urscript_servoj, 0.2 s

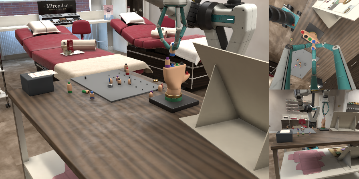R joints 120 20 -89 95 -67 98 -103, 441 39 1087, 2 -1 -100, 100 0 2, 13, tips 0 -15 199, 9 5 198, -12 6 198. Torso joints 277. Base. Camera 1196 757 1285, -59 -74 -33, -78 63 -2
servoj([2.1021, 0.3529, -1.5459, 1.6605, -1.1715, 1.7113, -1.8028])
rq_move(235)
set_thumb([0.000, -0.015, 0.199])
set_index([0.009, 0.005, 0.198])
set_middle([-0.012, 0.006, 0.198])
set_torso([0.277])
set_base([0.000, 0.000, 0.0000])

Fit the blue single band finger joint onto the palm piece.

servoj([2.0938, 0.3588, -1.5717, 1.6848, -1.1803, 1.6780, -1.7952])
rq_move(255)
set_thumb([0.000, -0.003, 0.195])
set_index([-0.005, -0.002, 0.192])
set_middle([0.005, -0.005, 0.190])
set_torso([0.275])
